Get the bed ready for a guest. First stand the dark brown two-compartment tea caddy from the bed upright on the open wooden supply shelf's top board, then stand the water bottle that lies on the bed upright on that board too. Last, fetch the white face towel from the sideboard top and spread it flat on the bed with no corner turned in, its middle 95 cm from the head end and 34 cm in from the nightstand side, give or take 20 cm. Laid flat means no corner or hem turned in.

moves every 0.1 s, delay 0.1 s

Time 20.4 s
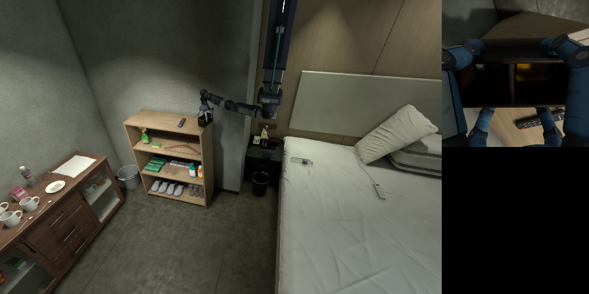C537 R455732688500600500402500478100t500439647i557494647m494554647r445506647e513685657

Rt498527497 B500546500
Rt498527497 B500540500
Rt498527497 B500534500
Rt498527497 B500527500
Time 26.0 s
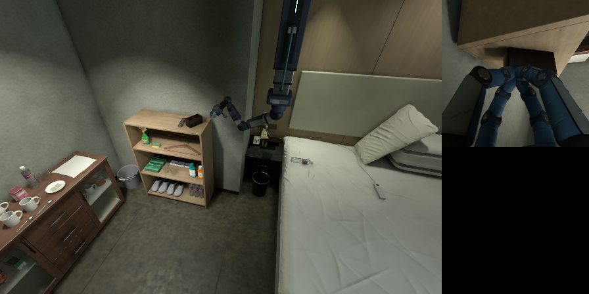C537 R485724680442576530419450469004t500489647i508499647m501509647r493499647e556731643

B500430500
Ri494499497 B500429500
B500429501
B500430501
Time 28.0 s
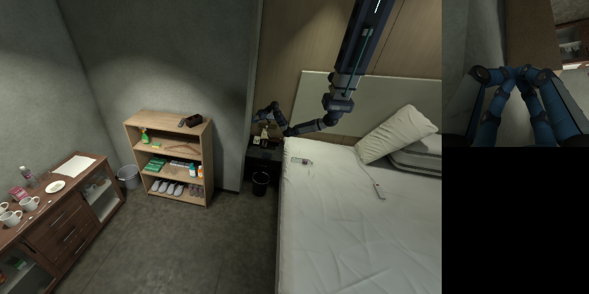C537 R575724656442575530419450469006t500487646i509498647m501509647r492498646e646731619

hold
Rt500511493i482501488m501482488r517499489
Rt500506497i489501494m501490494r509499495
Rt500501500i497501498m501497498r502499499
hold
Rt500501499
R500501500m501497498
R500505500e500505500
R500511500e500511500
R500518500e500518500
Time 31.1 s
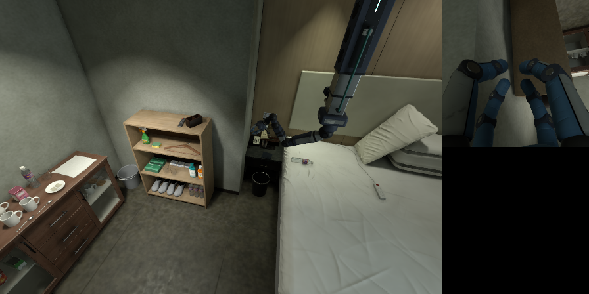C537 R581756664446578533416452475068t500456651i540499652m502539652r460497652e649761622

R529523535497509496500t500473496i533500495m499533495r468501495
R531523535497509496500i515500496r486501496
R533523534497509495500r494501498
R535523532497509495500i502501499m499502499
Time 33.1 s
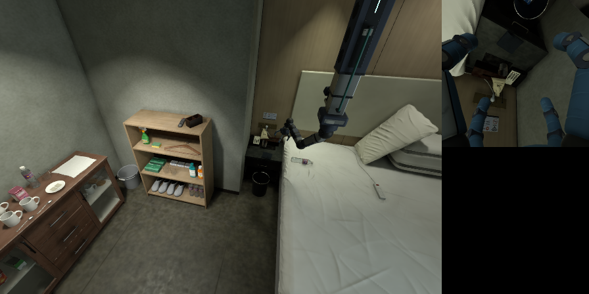C537 R672808709491596527415479549125t500430647i571500647m500571647r429500647e694779636

R547523496495510498500
R547523494495510498500
R547522492494510498500
R546522489494510499500
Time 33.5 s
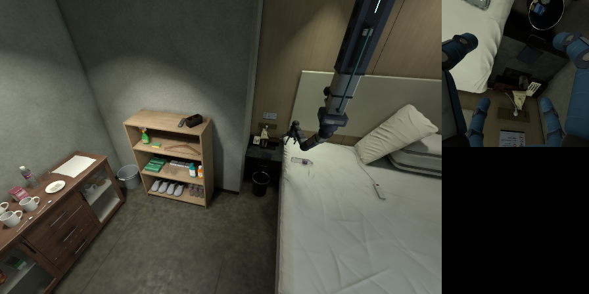C537 R693818706497598519423485562125t500430647i571500647m500571647r429500647e702782633

R545523486494511499500
R545523484494511499500
R544522482494510499500
R543522479494510500500
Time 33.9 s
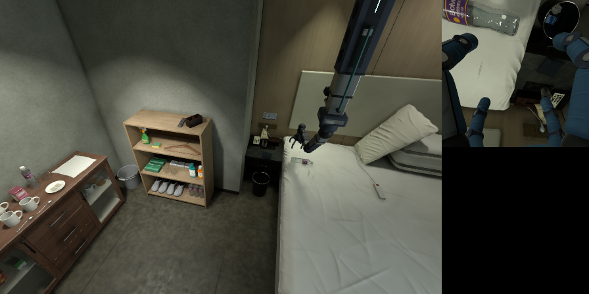C537 R713828699500599510434492575125t500430647i571500647m500571647r429500647e710785629

R541522476494511500500
R539521475494511500500
R532518477495509500500
R524514480496507500500
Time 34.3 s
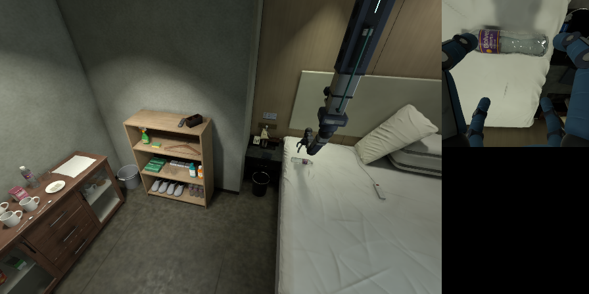C537 R730837688500600502447498585125t500430647i571500647m500571647r429500647e716788623

R513508489498504500500
R505503496
hold
hold
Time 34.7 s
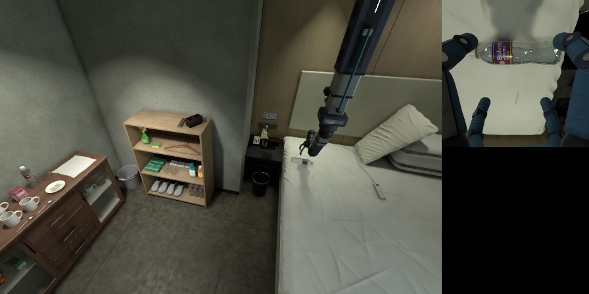C537 R733839685500600500450500586125t500430647i571500647m500571647r429500647e717789621

R500508504
R501518507
R501528509
R502535510
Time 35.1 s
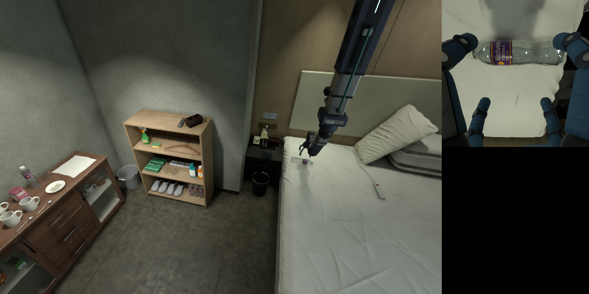C537 R734847687500600500450500586125t500430647i571500647m500571647r429500647e718788623

R501539509
R501541507
R500541504
R501537503
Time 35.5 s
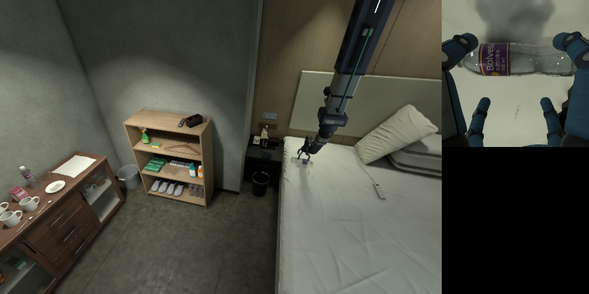C537 R734864690500600499450500586125t500430647i571500647m500571647r429500647e719785628

R500529501
R500521499
R500515498
R500512498
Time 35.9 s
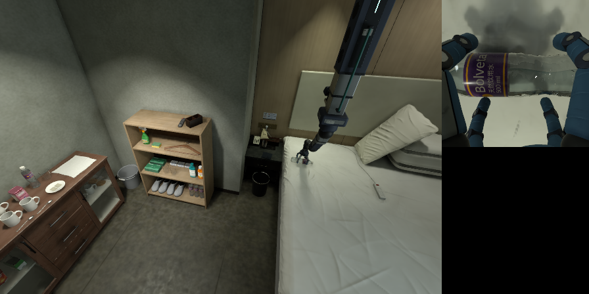C537 R734875690500600500450500586125t500430647i571500647m500571647r429500647e720782632

hold
R500502500
hold
hold
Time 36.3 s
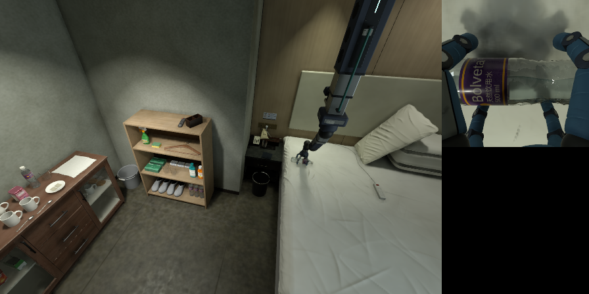C537 R734876690500600500450500586125t500430647i571500647m500571647r429500647e720782633

hold
hold
R500501500
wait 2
R500500500
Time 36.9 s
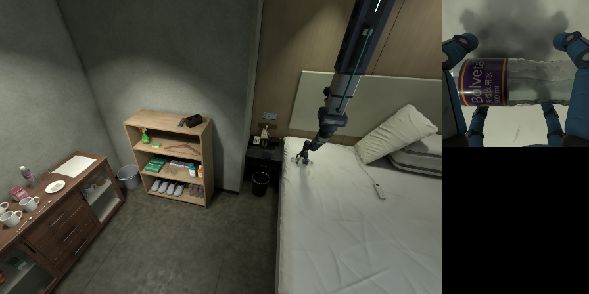C537 R734877690500600500450500586120t500433647i568500647m500568647r432500647e720781633

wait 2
Rt500503500i498500500m500497500r503500500
Rt500504500i496500500m500496500r504500500
Rt500504500m500496500r505500500
Rt500503500i496500500m500496500r505500500
Ri496500500m500496500r505500500
Rt500502500i496500500m500496500r505500500
Rt500502500i496500500m500496500r505500500
Rt500503500i496500500m500496500r505500500
Rt500503500i496500500m500495500r505500500
Rt500503500i496500500m500495500r505500500
Rt500503500i495500500m500495500r505500500
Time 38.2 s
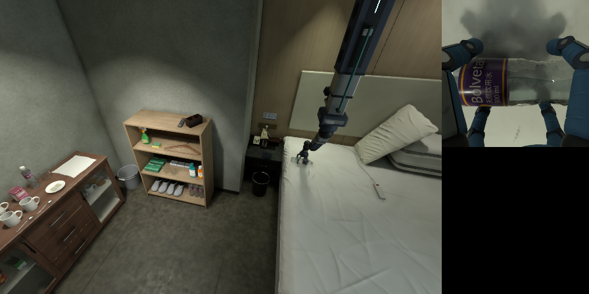C537 R734877690500600500450500586104t500439647i559500647m500559647r443500647e720781633

Rt500504500m500495500r505500500
Rt500504500i495500500m500495500r505500500
Rt500504500i495500500m500495500r505500500
Rt500504500i495500500m500495500r500501500
Rt500505500i495500500m500495500r499500500
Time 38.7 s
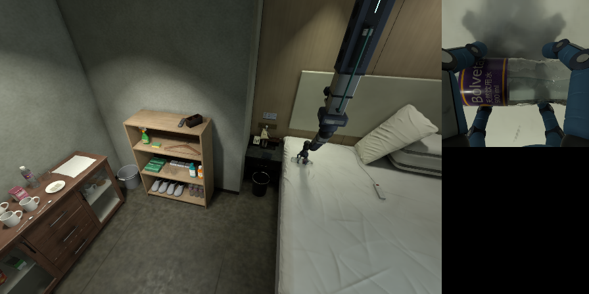C537 R734877690500600500450500586094t500444646i554500647m500553647r447500647e720781633

Rt500505500i495500500m500495500
Rt500505500i495500500m500495500
Rt500501500i495500500m500499500
Rt500499500i495500500
Rt500499500i495500500
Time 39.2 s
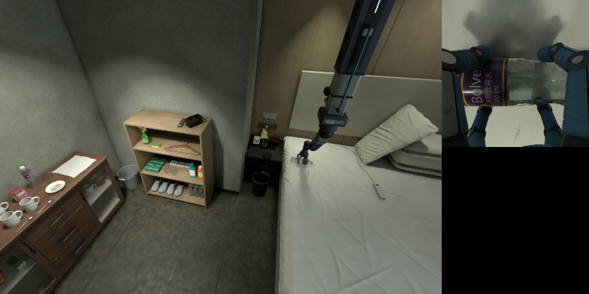C537 R734877690500600500450500586087t500447647i546500647m500550647r446500647e720781633

Ri499500500
R500500500t500512499i485500497m500484497r516500498
Rt500523495i469500490m500468491r532500493
Rt500531491i458500482m500457484r543500486
Ri462503484m503461485r539496487
Ri468508486m507466486r535492487
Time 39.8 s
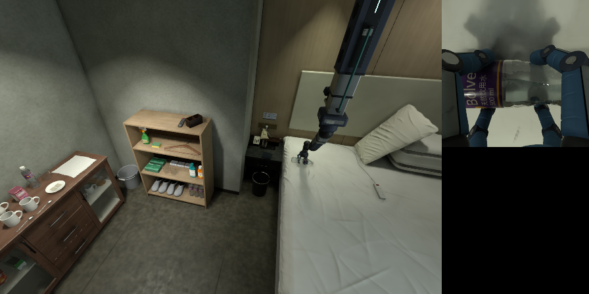C537 R734877690500600500450500586066t500457645i535493644m495539645r456507645e720781633

Rt500521493i472513488m509469487r533488488
Ri472514488r533487488
Ri471515488m510469488r533486488
Ri471516487m510469487r533485487
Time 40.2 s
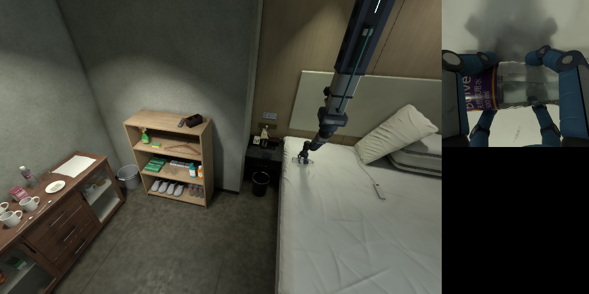C537 R734877690500600500450500586065t500458645i535493644m495539645r457506645e720781633

Ri471517487m511469487r533484487
hold
R500498501i471519487m512469487r533482487
hold
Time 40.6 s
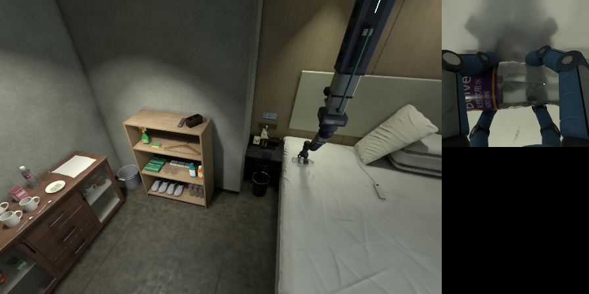C537 R734877690499600500450500586065t500458645i535494644m495539645r457506645e720781633

Ri471520486m513469487r533480487
hold
Ri471522486m515469487r533479487
hold
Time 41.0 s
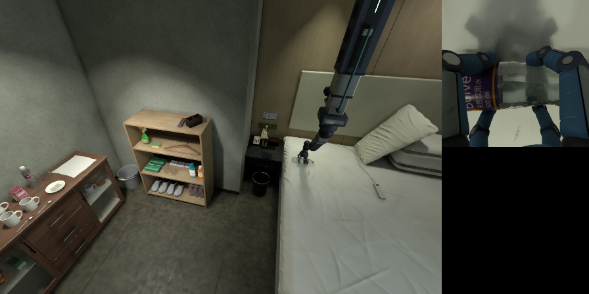C537 R734877690500600500450500586065t500458645i535494644m495539645r457505645e720781633

R501493504503500499500i471523485m516469486r533477486
R502485507506500498500i470524485
R501478506508500498500i470525485m517468486r533476486
R500469505510500498500
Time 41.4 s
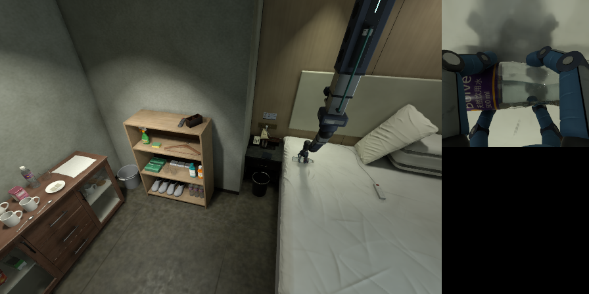C537 R735873692501600506450496586065t500458645i535495644m495539645r457504645e718786626

R496459503512498497500
R491452503514494496500m519469486r532476486
R483455510513490496500
R477461518511486496500
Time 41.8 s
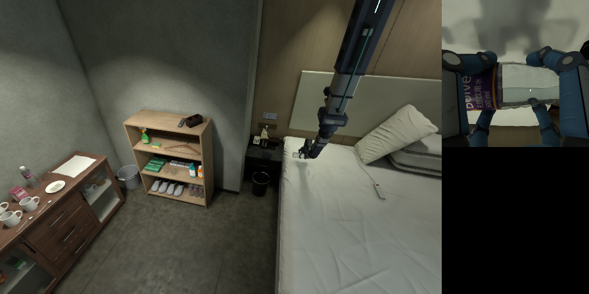C537 R732855694505597524444483581065t500458645i535495644m495539645r457504645e714792613

R473467525510484496500i471525485m520469486
R471472525508483495500
R468474524508483495500
R466473523508483496500m521469485
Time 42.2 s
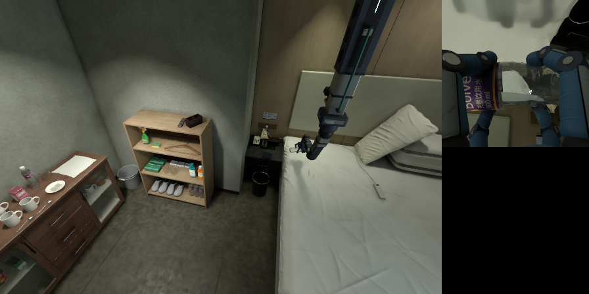C537 R720841704504592539425477562065t500458645i535495644m495539645r457504645e710792614

R466473520508483496500
R465472519508483496500t499521493m522468485
R461472517508484496500
R460471516508484496500
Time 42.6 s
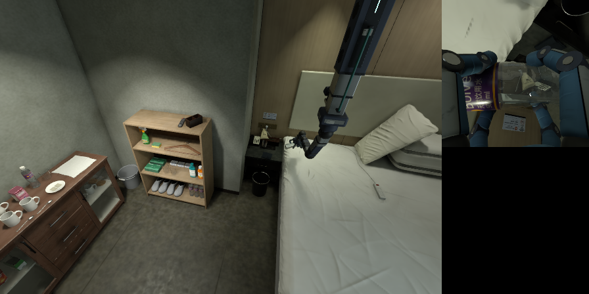C537 R705830713498587550410477537065t500458645i535494644m496539645r457504645e707791617

R460471514509483495500t499521493m523469485r531476486
R460471511509483495500
R458470508509484496500
R457469507509484496500
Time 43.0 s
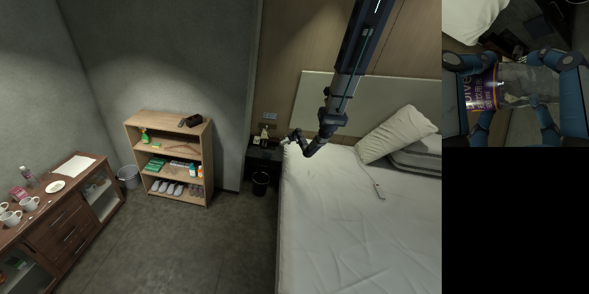C537 R687817719490580559402481511065t500458645i536494645m497539645r457504645e703789620

R456470504509484496500
R455469501510484496500
R455469499510485496500
R455468497510485496500
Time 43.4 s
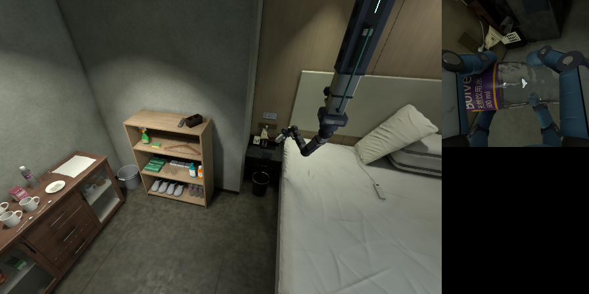C537 R668804721480572567402488484065t500458645i536494645m497539645r457504645e698788622

R455468495511485496500
R455468493511485497500
R456467490511485497500
R457467488511485497500
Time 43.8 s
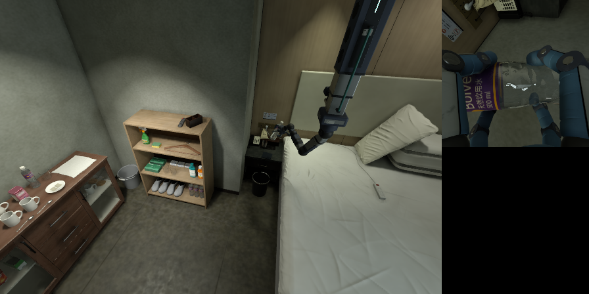C537 R649790718468562571408498461065t500458645i536494645m497539645r457505645e692787623

R457467485511486497500
R457468483511486497500
R458468480511486497500
R460467478512486498500
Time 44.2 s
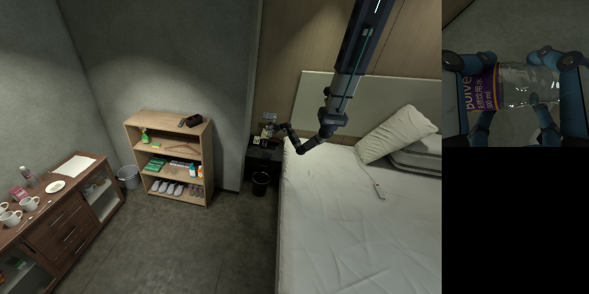C537 R630775712455552572419511442065t500458645i536494645m497539645r457505645e686785623

R461467476512487498500
R462468475512487498500
R463468473512487499500
R465468471512488499500
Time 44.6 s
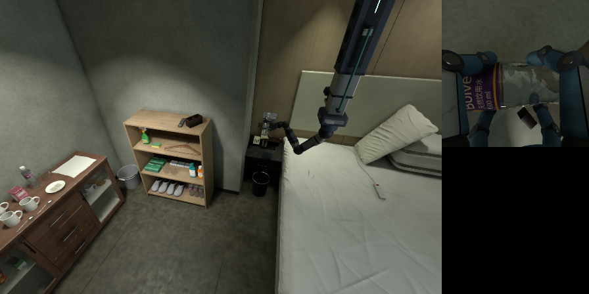C537 R613761702442541570433525430065t500458645i536494645m497539645r457505645e680783623

R467468469512488499500
R468468467512488499500
R470468465513488500500e484496492
R472468464513488500500e484497490
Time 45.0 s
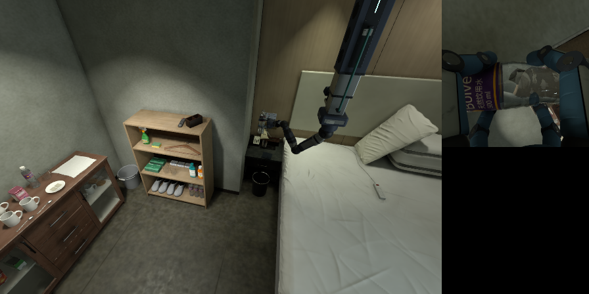C537 R599746688430529565447540425065t500458645i536494645m497539645r457505645e673781620

R474468463512489501500
R477468463512489501500
R478469461513489501500
R480469459513489502500
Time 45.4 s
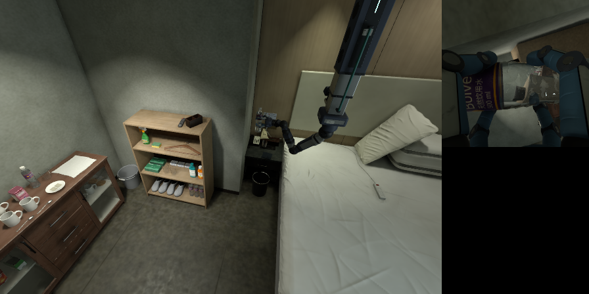C537 R588732671419517557460554426065t500458645i536494645m497539645r458505645e667779618

R482469458513490502500e486496489
R484471459512491502500
R488474463511492503500
R492479471509493503500
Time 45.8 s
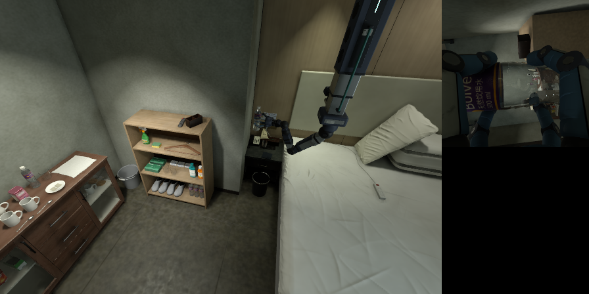C537 R581719653412504546468567433065t500458645i536494645m497539645r457505645e661777614

R495488482505496501500
hold
hold
hold
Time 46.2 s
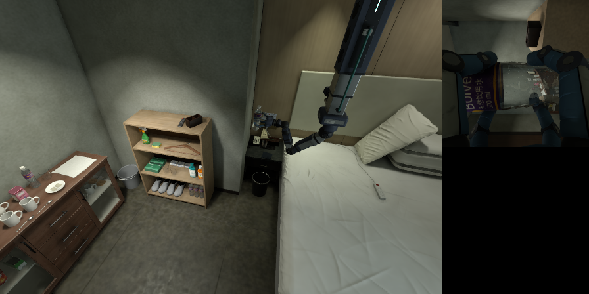C537 R579715647409500542470571436065t500458645i536494645m497539645r458505645e660776613

hold
hold
B499502500
B498506500
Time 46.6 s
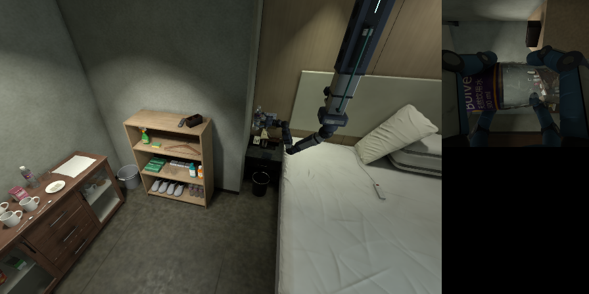C537 R579715647409500542470571436065t500458645i536494645m497539645r458505645e660776613

B497510500
B495514500
B494517500
B493521500
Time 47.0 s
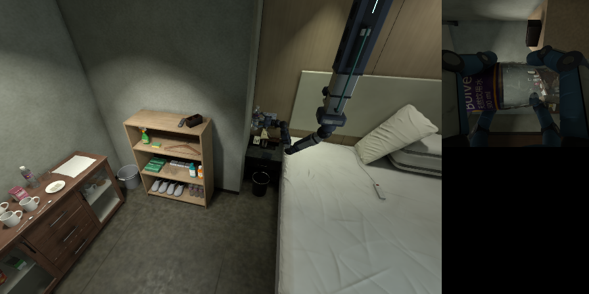C537 R574715647409500542470571436065t500458645i536494645m497539645r458505645e654776612

B491525501
B490529501
B489533500
B488536500
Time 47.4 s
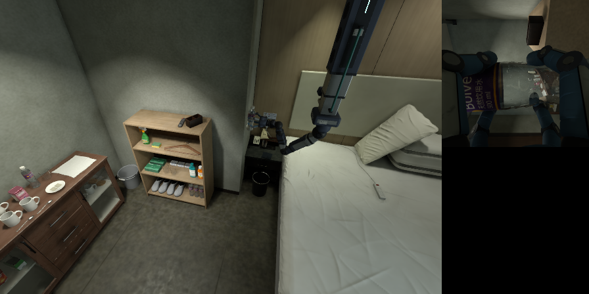C537 R562715645409500542470571436065t500458645i536494645m497539645r458505645e640776611

B486539500
B485543500
B484546501
B483549501
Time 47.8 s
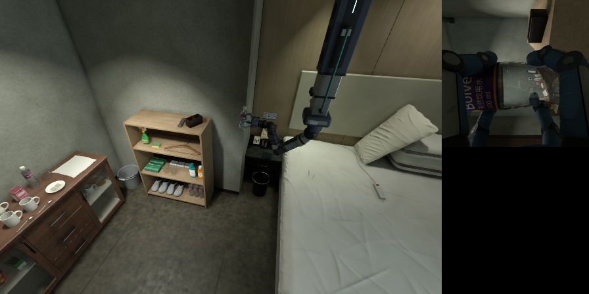C537 R543715644409500542470571436065t500458645i536494645m497539645r458505645e621776610

B483551501
Rt499522493m523468485r531475487 B482554500
B481557500
B480559501
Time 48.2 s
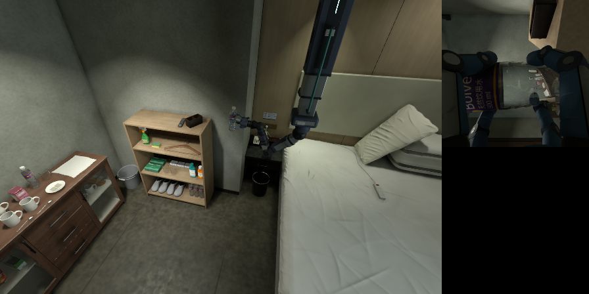C537 R519715642409500542470571436065t500458645i536494645m497539645r458505645e596776608

B479561501
B478563500
B477565500
B477566501
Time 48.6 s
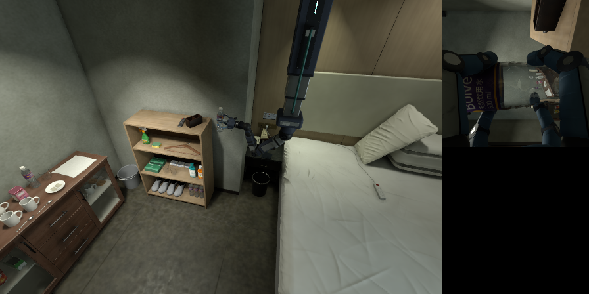C537 R489715639409500542470571436065t500458645i536495645m497539645r458505645e566776605

B477567501
B477569501
B476570501
B476570501
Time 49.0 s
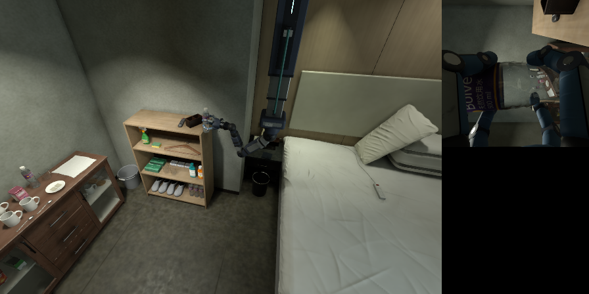C537 R458715636409500542471571436065t500458645i536495645m497539645r458505645e534776603

B476570500
B476571500
B476571501
B476570501
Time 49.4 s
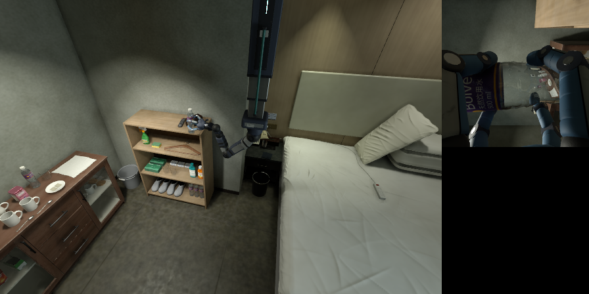C537 R425715633409500541471571436065t500458645i536495645m497539645r458505645e501776600

B476570501
B476569501
B476568501
B477567500
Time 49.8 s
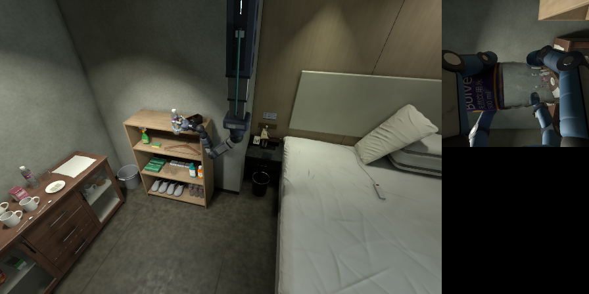C537 R392715630409500541471571435065t500458645i536495645m497539645r458505645e469776597

B478566500
B478565501
B478563501
B479560501
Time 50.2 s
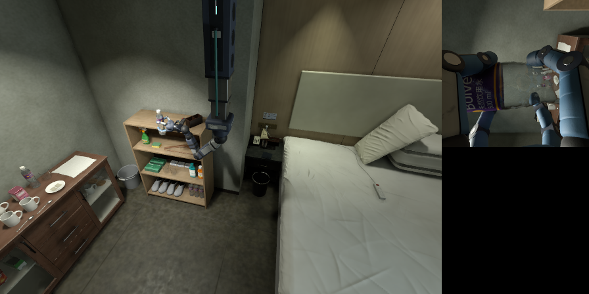C537 R361715627409500541471571435065t500458645i536495645m497539645r458505645e439776594

B480558500
B481556500
B482553501
B483550501
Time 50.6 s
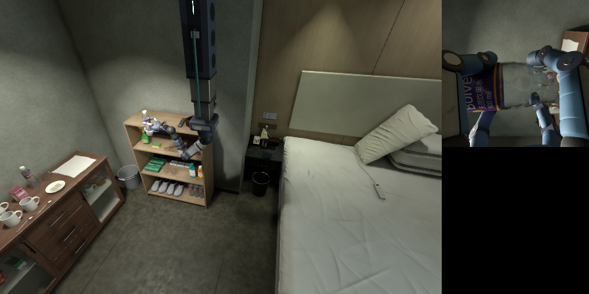C537 R334715625409500541471571435065t500458645i536495645m497539645r458505645e413776592

B484548500
B485545500
B486542501
B487538501
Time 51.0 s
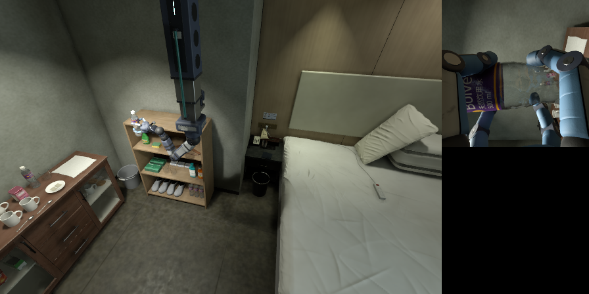C537 R313715623409500541471571435065t500458645i536495645m497539645r458505645e392776590

B488535500
B489531500
B490527500
B492524500
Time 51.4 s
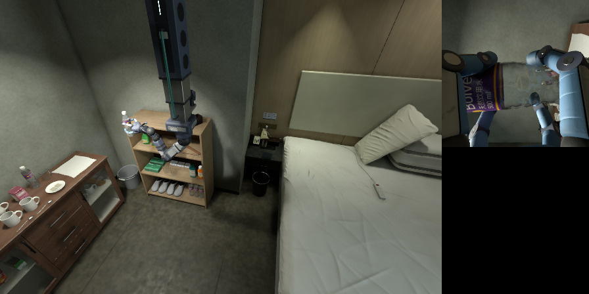C537 R297715621409500541471571435065t500458645i536495645m497539645r458505645e377776588

B493520500
B494516500
B496512500
B498509501
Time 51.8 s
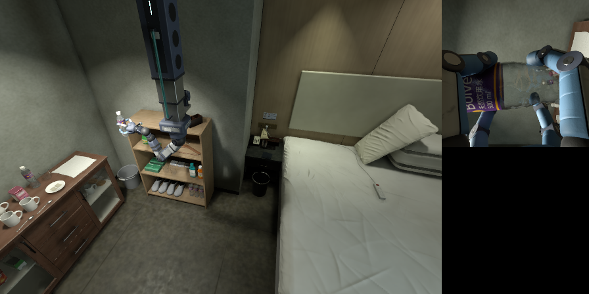C537 R288715620409500541471571435065t500458645i536495645m497539645r458505645e369776587

B499505501
hold
hold
hold
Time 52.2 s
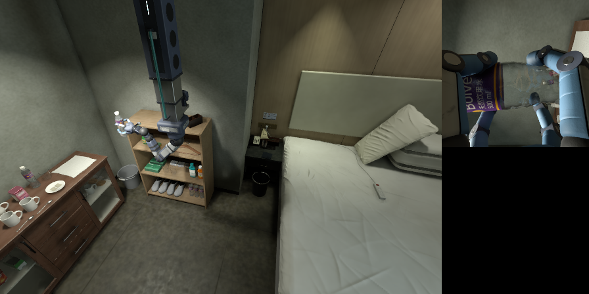C537 R286715620409500541471571435065t500458645i536495645m497539645r458505645e368776587

hold
R502500511500502500500
R505500524500505500500e503501503
R509501536500507500500e503501504
